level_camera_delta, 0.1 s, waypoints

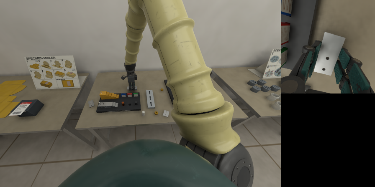R -80 604 642, 0 100 1, -5 -1 100, 40. Base. Head -28 47. Camera 653, 0 73 68, 100 0 0

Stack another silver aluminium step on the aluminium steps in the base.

R470460480500427500488 E505499
